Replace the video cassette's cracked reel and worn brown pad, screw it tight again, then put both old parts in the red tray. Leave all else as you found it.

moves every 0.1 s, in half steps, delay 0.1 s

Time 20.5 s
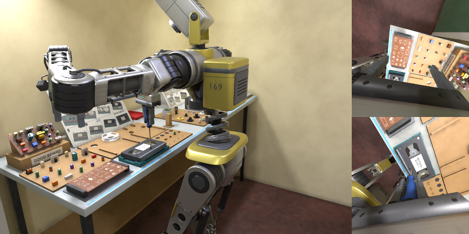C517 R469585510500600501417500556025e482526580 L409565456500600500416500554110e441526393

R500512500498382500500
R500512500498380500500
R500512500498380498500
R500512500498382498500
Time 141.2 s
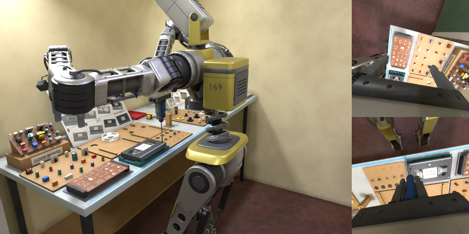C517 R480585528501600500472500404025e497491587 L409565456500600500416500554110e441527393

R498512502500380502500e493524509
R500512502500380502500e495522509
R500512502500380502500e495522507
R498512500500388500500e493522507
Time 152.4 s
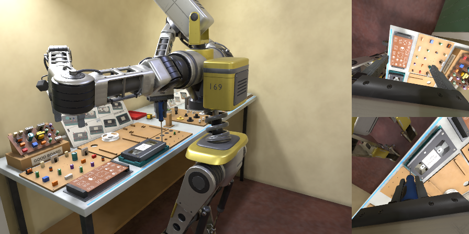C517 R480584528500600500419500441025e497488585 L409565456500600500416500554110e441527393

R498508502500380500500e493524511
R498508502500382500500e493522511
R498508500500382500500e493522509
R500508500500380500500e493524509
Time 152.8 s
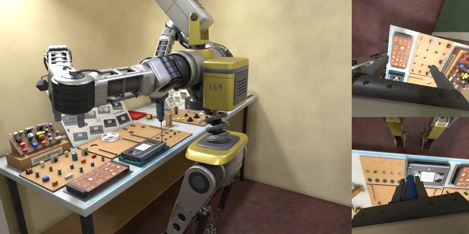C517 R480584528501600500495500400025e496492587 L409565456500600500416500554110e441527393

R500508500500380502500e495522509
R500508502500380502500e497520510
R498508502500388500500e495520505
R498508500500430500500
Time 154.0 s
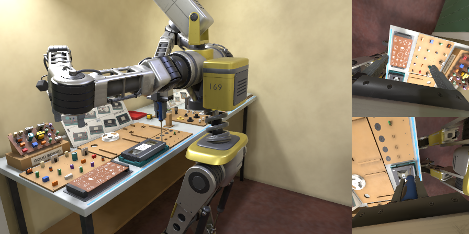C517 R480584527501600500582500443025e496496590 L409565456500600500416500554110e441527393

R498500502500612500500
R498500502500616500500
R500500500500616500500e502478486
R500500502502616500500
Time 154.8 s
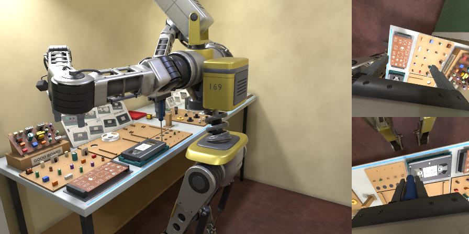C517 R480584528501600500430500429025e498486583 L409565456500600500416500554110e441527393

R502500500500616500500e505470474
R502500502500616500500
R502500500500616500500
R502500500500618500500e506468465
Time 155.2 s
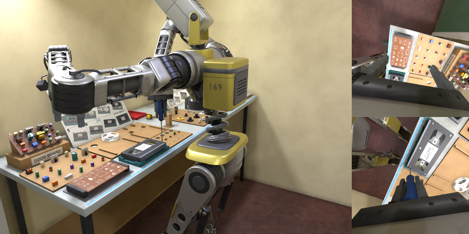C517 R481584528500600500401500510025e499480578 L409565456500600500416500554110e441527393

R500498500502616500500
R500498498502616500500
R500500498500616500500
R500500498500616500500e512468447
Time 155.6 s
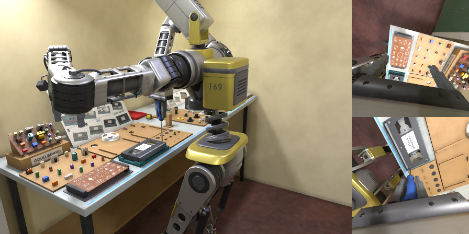C517 R481584528500600500446500584025e501473569 L409565456500600500416500554110e441526393

R500498498500616500500
R500498498500616500500
R500500500500616500500
R500500500502616500500
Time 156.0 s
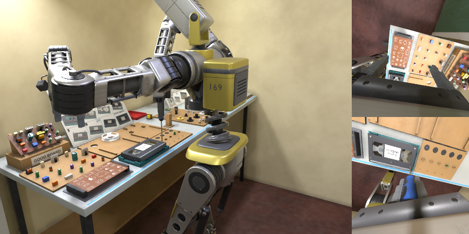C517 R481584528500600500532500595025e504466556 L409565456500600500416500554110e440527393

R498500500500616500500e510484451
R498500500500608500500e503494474
R500508500500566500500
R502514500500514500500e488508501
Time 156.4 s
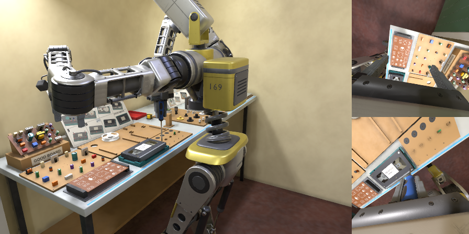C517 R480584527500600500591500541025e505465548 L409565456500600500416500554110e441527393

R502510500500452500500e487514527
R502508500500404498500e483520544
R504508502498384498500
R504508502498380498500
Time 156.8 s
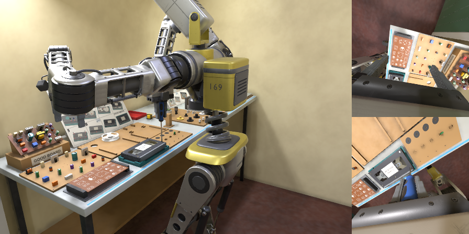C517 R480584527500600501565500576025e503467557 L409565456500600500416500554110e441526393

R504508502500380498500
R504508502500382498500
R503508504500382498500
R503508506500380498500
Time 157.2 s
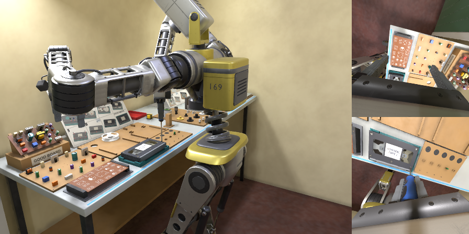C517 R481584527499600500482500598025e500474569 L409565456500600500416500554110e441526393

R501508506500380498500
R501508506502380498500e488536535
R502508504502380498500e489532527
R500508504502380498500e489532525
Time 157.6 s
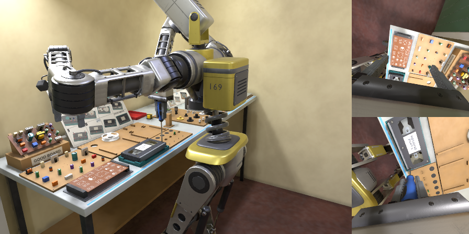C517 R481584528499600499412500547025e499481579 L409565456500600500416500554110e441526393

R500508504502380498500e489532523
R500508504502380500500e489532521
R500508504502380500500e492530519
R498508504502380500500e492528515
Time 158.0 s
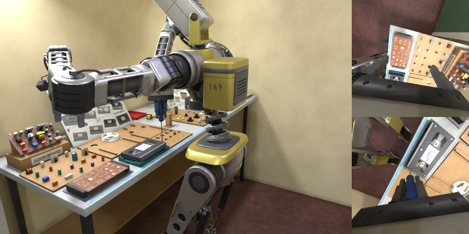C517 R480584528500600499408500460025e498487584 L409565456500600500416500554110e441527393

R498508504502382500500e492526513
R498508504502382500500e491524511
R498508502502380502500e493524511
R498508502502380502500e493522509
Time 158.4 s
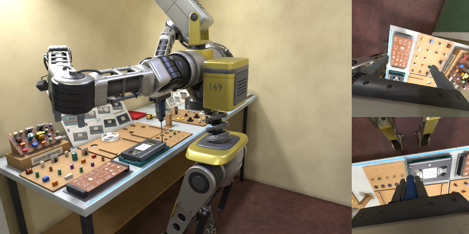C517 R480584528501600499463500407025e497490586 L409565456500600500416500554110e441526393

R498508502500380500500e495522509
R498508500500380500500e495520507
R500508500500380502500e495520507
R500508500500388502500e495520507
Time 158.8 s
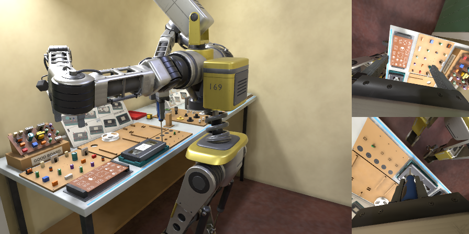C517 R480584528501600500559500419025e496495589 L409565456500600500416500554110e441527393

R500508502500430500500e495514505
hold
hold
R500508502500498500500
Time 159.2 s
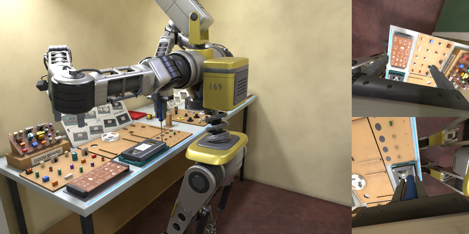C517 R480584527501600500587500450025e496496590 L409565456500600500416500554110e441526393

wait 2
R500500500
R500490500
R500478500
R500472502
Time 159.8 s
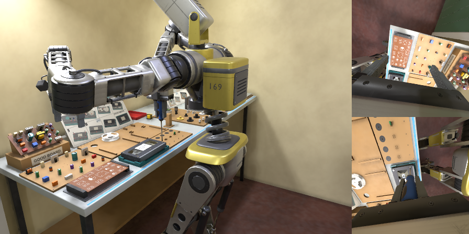C517 R480582527501600500587500451025e497495590 L409565456500600500416500554110e441526393

R500474502
R499476506500504500500
R500478516500534500500
R501480528500566500500e535478514
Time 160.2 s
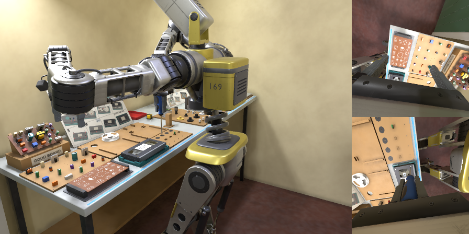C517 R480576529500600500581500441025e501492592 L409565456500600500416500554110e441526393

R502488536500584500500e540474517
R503494543500594500500e540480519
R503498545500600500500e540484519
R503498545500600500500e540484517
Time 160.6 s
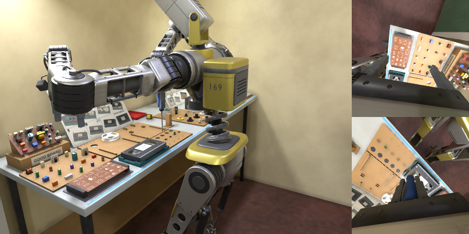C517 R481575538500600500523500403025e510488596 L409565456500600500416500554110e441527393

R503498545502600500500e538484515
R501498544502600500500e537486513
R501500544500600500500e537488511
R501500544500600500500e537486511
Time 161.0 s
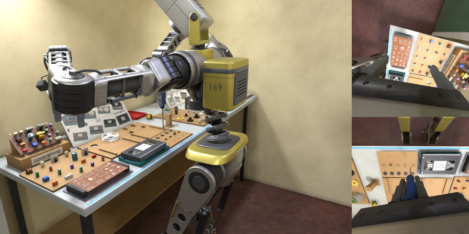C517 R481574547500600500457500410025e516485599 L409565456500600500416500554110e441527393

R502498547500598500500e537486509
R504496547502598500500e539492511
R503496545502600500500e539514527
R503496545500600500500e540536539
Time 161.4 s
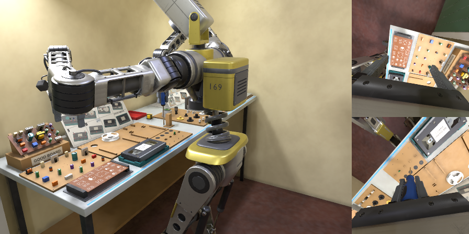C517 R482574559500600500403500474025e527485603 L409565456500600500416500554110e441527393

R502496547500600500500e540540537
R503496545500600500500e537536529 L502502502
R503496543502600500500e536528522 L511506509
R503498545502600500500e534530520 L523514523
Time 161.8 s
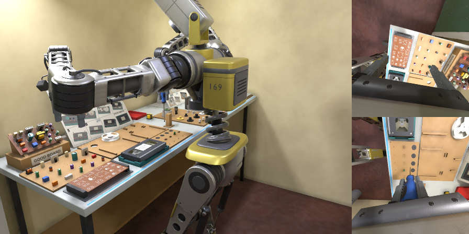C517 R483573569500600500413500549025e536492610 L410566457500600500416500554110e440527393

R503496545500600500500e534524516 L537522541
R503496545500600500500e532526516 L552528555
R503496545500600500500e531522512 L563536562
R502496547500600500500e531524510 L568540569
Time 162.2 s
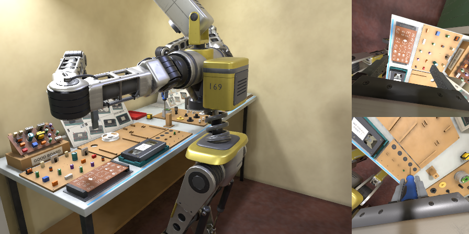C517 R483572579500600500472500596025e543498614 L421572468500600500416500554110e434533399

R502496547502600500500e529524510 L566540570
R502498547502600500500e524514505 L564538570
R504500551500600500500e528518505 L564538570e460540580
R507502557500598500500e529526508 L566540572e458522583
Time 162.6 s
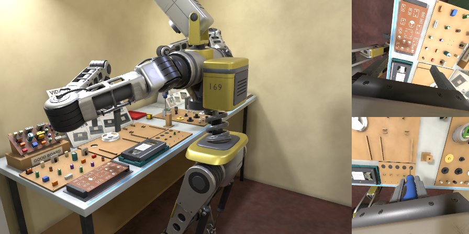C517 R484572589500600500547500588025e550503615 L436581484500600500416500554110e425544415

R507504561500596500500 L565542574e463518592
R507502561500586500500 L564546572e472526595
R505504555502552500500 L560548568e485534593
R504506547502518500500e516520504 L555550563e491526588
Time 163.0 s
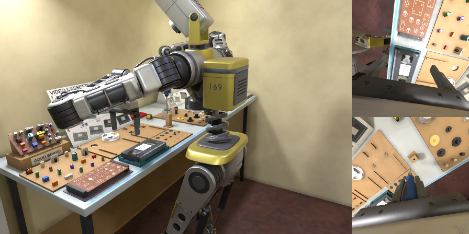C517 R485573603500600500588500547025e555506616 L450591500500600499416500554110e419550436

R505508539e511526505 L548548556e497522578
R505508529 L538542551
R502504514 L530530538
L521520523
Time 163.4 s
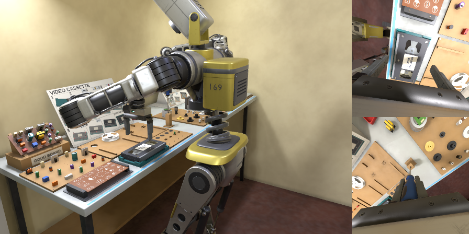C517 R486574609500600500589500546025e557510616 L459600511500600499416500554110e419556452

L511512511
hold
hold
hold
R500506498 L500510498
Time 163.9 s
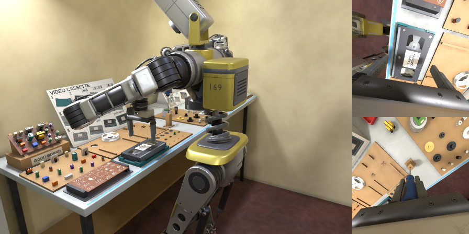C517 R486574609500600501589500546025e557510616 L460602512500600500416500554110e420557453

R500514496498500500500 L500522498
R500518496 L498532498
R502514498 L498536498
R500508498 L498530498500502500500
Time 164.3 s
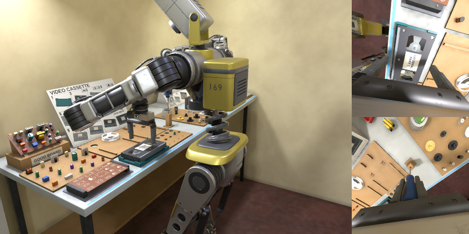C517 R486577609500600500589500546025e557511617 L460607512500600500416500554110e421559451

L498520498
L500510498
hold
L500500500
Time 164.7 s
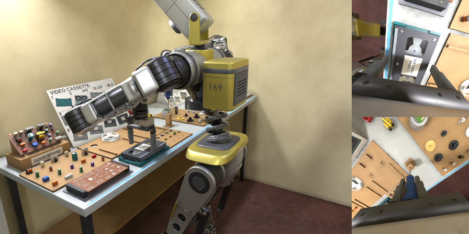C517 R486578608500600500589500546025e557511617 L460611511500600500416500555110e421560451

hold
R500502500 L500502500
R500522498 L502510502
R500546498 L502516502
R500556498 L500520502
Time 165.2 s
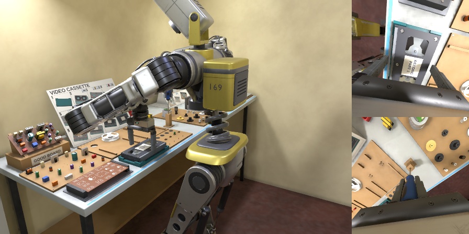C517 R486583608500600500589500546025e556513617 L460613512500600500416500555110e422561451

R500554498e493526505 L500518500
R500540500e496522503 L502510500
R498524500e496510502 L500504500
R498510500e494506501
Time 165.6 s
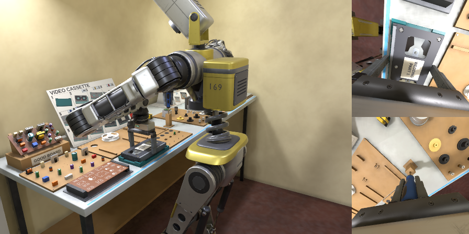C517 R486592608500600500589500546025e555517618 L460616512500600500416500555110e422562450

hold
hold
L500500500500500500485
hold
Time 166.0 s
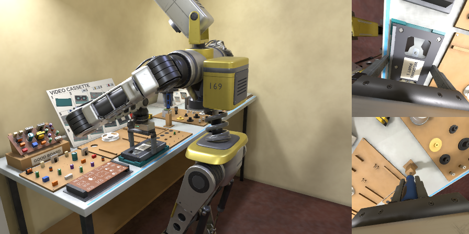C517 R486593608500600500589500546025e555517618 L460616512500600500416500555102e423562450

hold
hold
hold
L500500500500500500504
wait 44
R500500500500500500531
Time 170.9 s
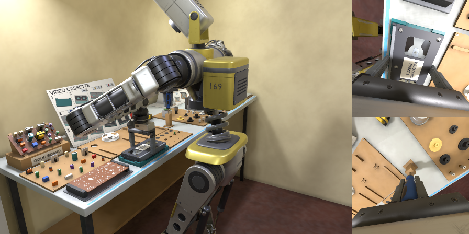C517 R486593608500600500589500546025e555517618 L460616512500600500416500555101e423562450

hold
hold
R500500500
hold
hold
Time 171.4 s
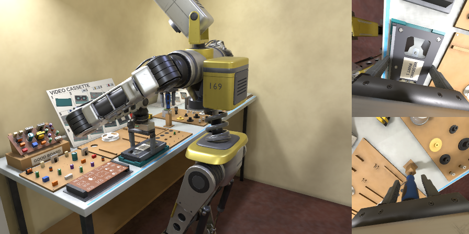C517 R486593608500600500589500546056e554517618 L460616512500600500416500555101e423562450

R500484500 L500498500
R500464498 L500496500
R500442498 L500496500
R500426500 L500496500
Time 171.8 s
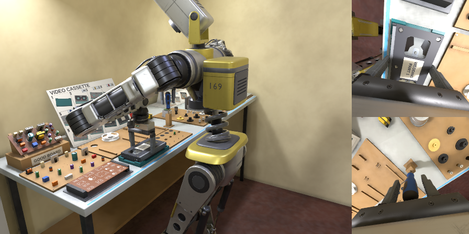C517 R486585608500600500589500546056e556515618 L460615512500600500416500555101e422562450

R500418496 L500496500
R500420486 L502496500
R493448459e488476497 L502496500
R486482432500500500503e470474496 L500494500
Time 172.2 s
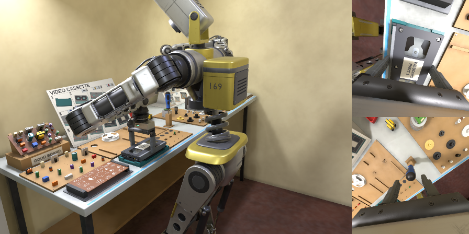C517 R486569604500600500589500546056e557511617 L460615512500600500416500555101e422561451

R486508416 L500494500
R489526408500500500494 L500492500
R493540408 L500490500
R495548413 L500490500
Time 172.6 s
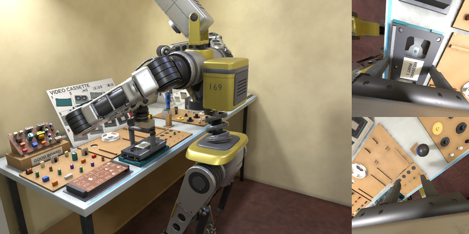C517 R483574584500600501589500546053e546508617 L460613512500600500416500555101e422561451

R497556413 L500492500
R498560413498500500496e425502491 L500492500
R498558415 L500494500
R498552417
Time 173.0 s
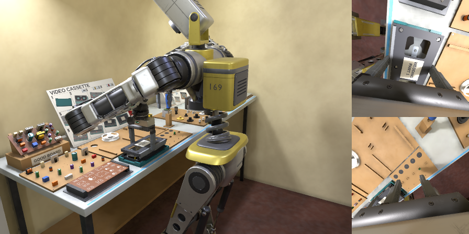C517 R483587565500600500589499546049e529509614 L460611512500600500416500555101e422561451

R499544425
R498536437500500500497
R498526453
R499518472
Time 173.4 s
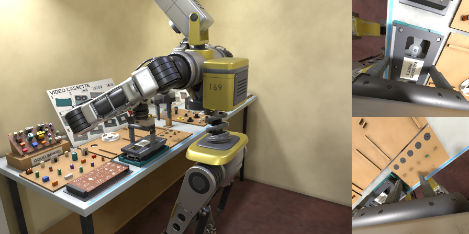C517 R482595551501600501589499546046e514513609 L460611512500600500416500555101e422561451

R499508488
R500502496
hold
hold
R498500498500486500500 L498482500
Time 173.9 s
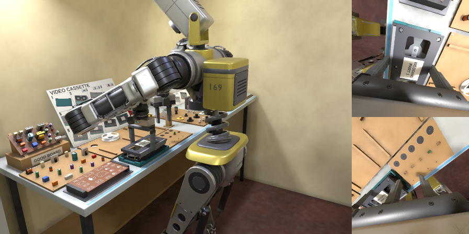C517 R482596549500600500589499546046e512513608 L460611512500600500416500555101e422561451

R495500495500468500500 L496464500
R493500493500450500500e489492493 L493454493
R491500491498436500500e487490490 L486452484
R491500489498430500500 L466462464
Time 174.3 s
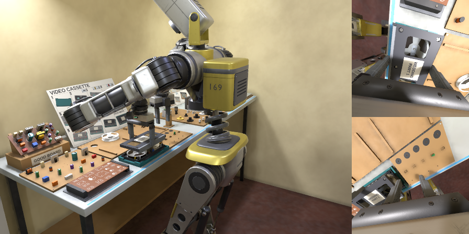C517 R481596548500600500572500570046e509512607 L459603511500600500416500555101e419556450

R490500487500428502500 L445474443
R488502484500426502500 L436482432
R486502482500426500496 L434486428
R483504474500426500500e467496474 L430488427
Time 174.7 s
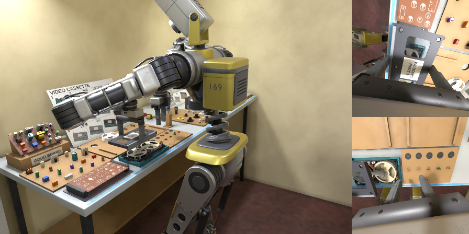C517 R478597545500600500524500597046e505513604 L447598498500600500416500555101e420548428

R476506463500426500491 L429490425
R470508452500428500500 L427490423500498500500
R465510443500430500496 L429490423
R465510441500436502500 L431490425
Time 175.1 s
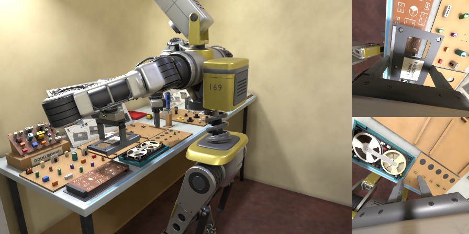C517 R473598536500600500468500595033e495514595 L431595481500600500416500554101e429538407

R465510439500440502495 L430490427
R467510442500442500500 L436492434
R468510446498444500500e462512447 L445492443
R473508456498454500500 L461494459
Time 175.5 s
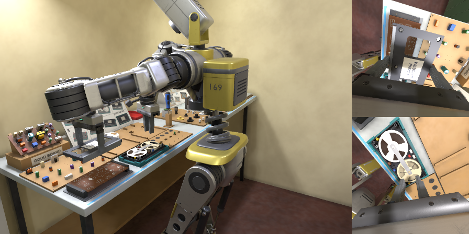C517 R465601523500600500429500570028e485517584 L416593465500600500416500554101e437531396

R481504472500468502500 L475498475
R492502487500484502500 L488500486
R498500496500496500503
hold
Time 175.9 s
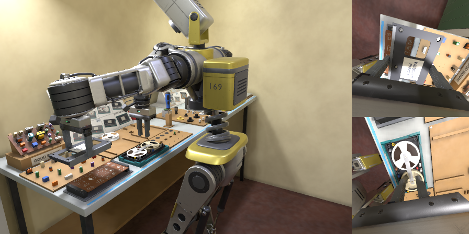C517 R462601517500600500416500554028e482518580 L412593460500600500416500554101e439529394

R500500500500500500495
hold
hold
R500514500
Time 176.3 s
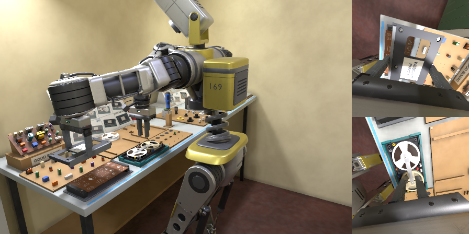C517 R462601517500600500416500554026e482518580 L412593460500600500416500554101e439529394

R498528498
R497538494
R497542492
R497538494
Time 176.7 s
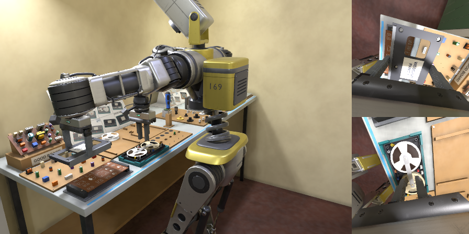C517 R461608516500600500416500554026e481523577 L412593460500600500416500554101e439529394

R498530498
R500524500
R500520500
R500510500
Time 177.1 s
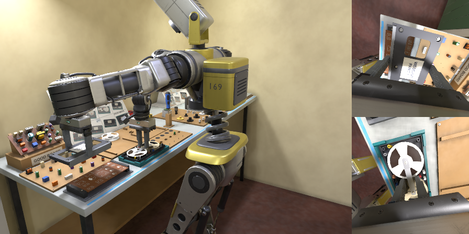C517 R461615516500600500416500554026e480526576 L412593461500600500416500554101e439529394

R500502500
R500502500500500500483
hold
hold
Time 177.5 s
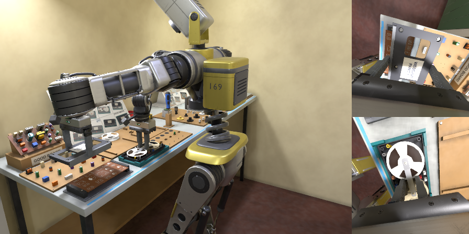C517 R461615516500600500416500554025e480526576 L412593461500600500416500554101e439529394

hold
hold
R500502500500500500495
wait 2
R500486500
R502470504
R506464517
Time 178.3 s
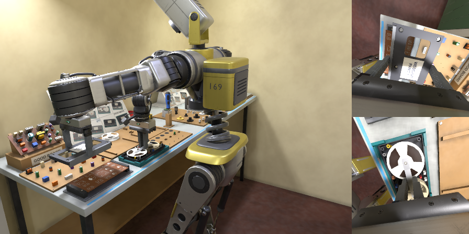C517 R461614515500600500416500554013e480526577 L412593460500600500416500554101e439529394

R514470532
R525486557
R535500579
R538504587e552482567
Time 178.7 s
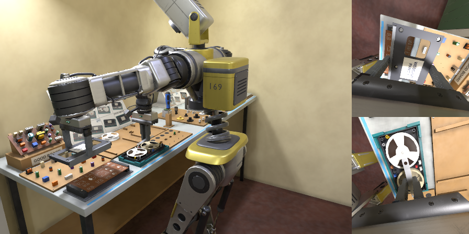C517 R465608525500600500416500554013e488520588 L412593460500600500416500554101e439529394

R540506587e558482566
R538506585e561486560
R536506583
R536510583
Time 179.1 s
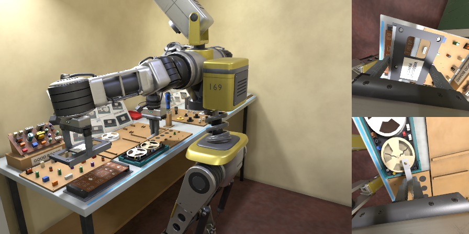C517 R474609545500600500416500554013e502517602 L412593461500600500416500554101e439529394

R534516581e574508551
R525520561500500500500e564526540
R516524536e547540528
R506532517e524546515
